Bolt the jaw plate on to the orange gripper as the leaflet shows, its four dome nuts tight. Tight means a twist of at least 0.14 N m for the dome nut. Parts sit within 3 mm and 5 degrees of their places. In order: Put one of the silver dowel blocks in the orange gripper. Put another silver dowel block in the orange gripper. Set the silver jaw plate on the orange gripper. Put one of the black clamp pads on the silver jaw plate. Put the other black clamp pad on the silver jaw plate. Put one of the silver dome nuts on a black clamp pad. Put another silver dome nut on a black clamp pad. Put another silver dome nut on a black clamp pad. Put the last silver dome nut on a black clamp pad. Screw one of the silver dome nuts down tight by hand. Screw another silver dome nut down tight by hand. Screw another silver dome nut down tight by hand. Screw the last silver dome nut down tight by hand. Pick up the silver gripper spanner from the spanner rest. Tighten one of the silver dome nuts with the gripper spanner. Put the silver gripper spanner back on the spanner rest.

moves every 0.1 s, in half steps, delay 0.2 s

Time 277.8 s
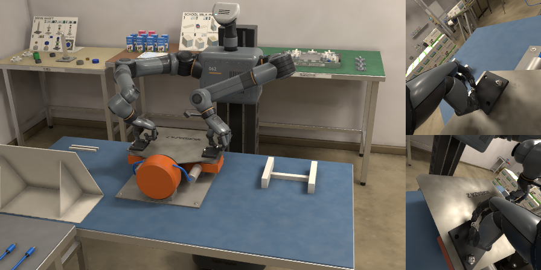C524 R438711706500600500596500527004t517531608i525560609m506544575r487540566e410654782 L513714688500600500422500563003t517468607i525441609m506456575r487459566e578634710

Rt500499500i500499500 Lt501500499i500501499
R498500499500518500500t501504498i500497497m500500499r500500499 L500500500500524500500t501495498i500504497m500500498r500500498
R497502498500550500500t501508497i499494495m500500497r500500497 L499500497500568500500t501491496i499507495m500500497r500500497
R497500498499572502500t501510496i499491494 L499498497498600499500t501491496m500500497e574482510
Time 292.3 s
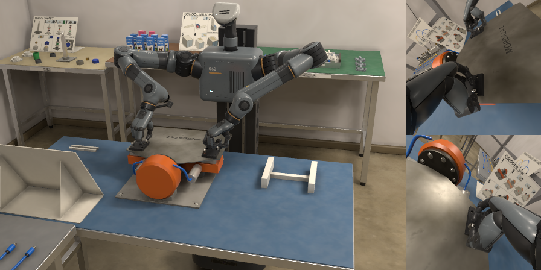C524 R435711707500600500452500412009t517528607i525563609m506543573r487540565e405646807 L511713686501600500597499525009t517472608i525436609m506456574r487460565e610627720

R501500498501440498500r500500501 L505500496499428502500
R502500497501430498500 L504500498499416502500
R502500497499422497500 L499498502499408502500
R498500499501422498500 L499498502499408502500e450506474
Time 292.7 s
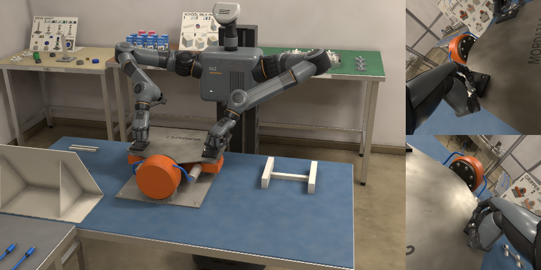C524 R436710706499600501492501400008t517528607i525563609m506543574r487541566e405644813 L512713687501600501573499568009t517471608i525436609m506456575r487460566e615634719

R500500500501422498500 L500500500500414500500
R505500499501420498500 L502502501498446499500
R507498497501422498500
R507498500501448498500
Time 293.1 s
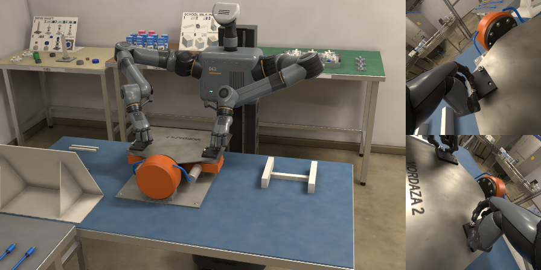C524 R436711706499600500548500412008t517528607i525563609m506543574r487540567e405642812 L512713687499600500519500598009t517471608i525436609m506456575r487460566e606636715

R503498502501478498500 L503500499501500498500
R501500503
L499498502
hold
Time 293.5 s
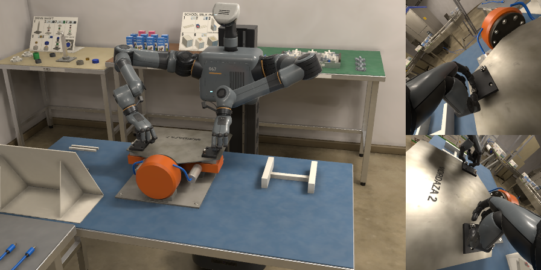C524 R437710705500600500572500431008t517528607i525563609m506543574r487540567e405645806 L513713687500600500515500599009t517471608i525436609m506456575r487460566e604636714

hold
R500506500t500502500i500498500 L500508500t500498500i500503500
R500512500t500505500i500496500 L500512500t500495500i499505500
R500510500i500496500 L500510500i500505500
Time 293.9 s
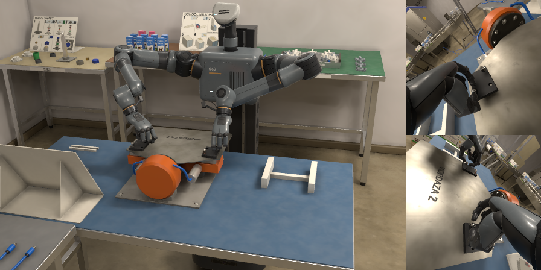C524 R437710705500600500572500431008t517528607i525563609m506543574r487540567e405645806 L512713687500600500516500599009t517471608i525436609m506456575r487460566e604636714

Rt500500501i500496500 Lt500499500i500505500
Rt500497500i500499500 Lt500503500i499505500
R500506500500504500500t501504498i500494497m500500499r500500499 L501504498500506500500t500502500i500501500
R497506501500526500500t502511495i499489493m500500497r500500497 L498504499500538500500t501494497i500505496m500500499r500500499
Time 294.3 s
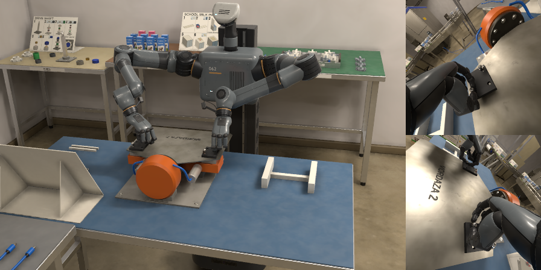C524 R436711706500600500572500431004t517531607i525560609m506543574r487540567e405645806 L512714687500600500516500599003t517468608i525442609m506456575r487460566e604637713

R496504502502550501500t502516494i499485491 L498504499501574498500t502486494i499510493m500500497r500500497e552498522
R495504501501562503500m500500497r500500497 L500504500501592498500t503483492i499514491
R493504500499564502500t505516494i499484491m500500497r500500497 L498502499500588500500t502485493m500500497r500500497e541486525
R491504499497564501500i499484490m500500497r500500497 L498502499499556502500t502484493i499516491m500500497r500500497
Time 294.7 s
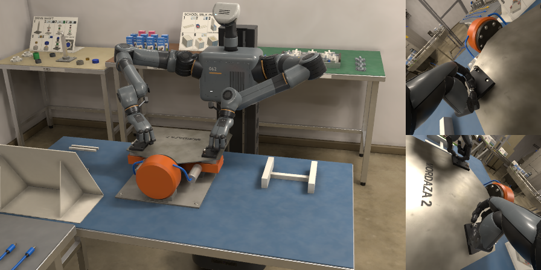C524 R437712706500600501554501416003t515532606i525559609m506544572r487541564e405644809 L512714687500600500550500587001t518468606i525443608m506456573r487460565e609637716

R489504498497562501500m500500497r500500497 Li499516490m500500497r500500497
R488504497499540502500 Lm500500497r500500497
R486504496500518500500t507515493m500500497r500501497 Lm500500497r500500497
R486504496
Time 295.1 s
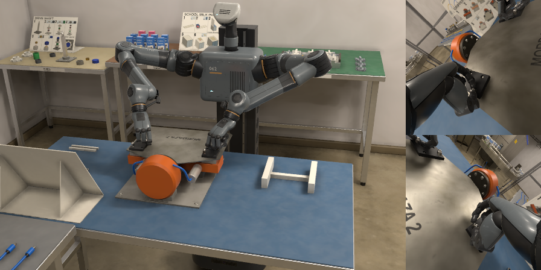C524 R437711706500600499515499401002t512533606i525558609m506544568r487541560e405643814 L512714687499600499575501566000t518467607i525443609m506456569r487460561e614635719

Lm500500497r500499498
Rm500501498r500501498
hold
R486504496501506503500 L499504497501506498500m500499498r500499499
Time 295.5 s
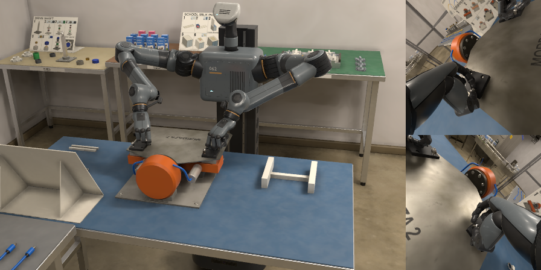C524 R437712706501600499512499401002t511533606i525558609m506544565r487542558e405643814 L512714687499600499575501566001t517467607i525443609m506456566r487459558e615635719

R485504498501522503500 L498504499502530497500
R485504498502538501500 L498506499502556497500
R483504497500544500500 L497506501501562498500e482460506
R482504499499542502500e501500491 L498504499500558500500
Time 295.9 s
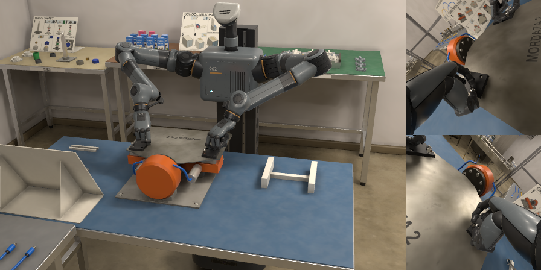C524 R438712706500600500503500400002t510533606i525558609m506545564r486542556e405643814 L512714687500600500584500555001t518467607i525443609m506455563r487458557e614634719

R482502499501534503500 L498504499500546500500
R480502497501520503500 L498504499499524497500
hold
R480502497t507517494i499489494m500500499 L498504499501502498500
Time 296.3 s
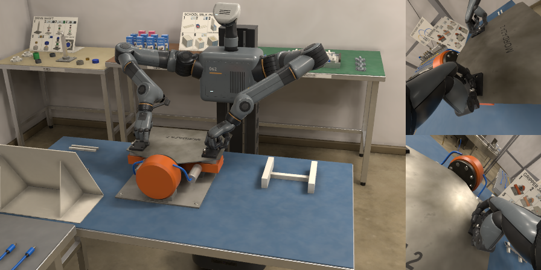C524 R438712706500600500479500402001t511533606i525556608m506545564r486542556e405644812 L511714687499600500598501521001t518467607i525443609m506455563r487458557e611628720

hold
hold
hold
R486502496t506514493i500496497m500500501r500500501 L498504499499524497500e507528492
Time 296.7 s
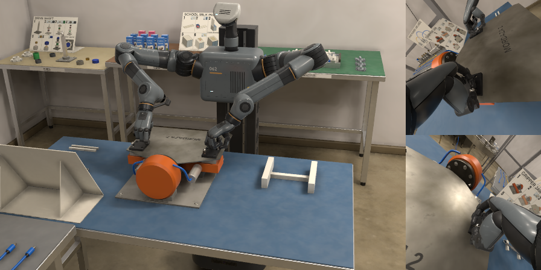C524 R438712707500600499477499403000t513534606i524551606m506545563r486542556e405644812 L511714687499600500598501519001t517467607i525443609m506455563r487458557e611628719

R495500497500500500500t504506497i500504501m500499505r500499504 L498506499499550497500e510560483
R498496499t503497501i501513505m500501507r500497507 L498506499501566498500
R499488497t502493502i501516506m500500510r500498507 L497506501501574498500
R498480496t501491502i501516505r500500506 L499506502501568498500
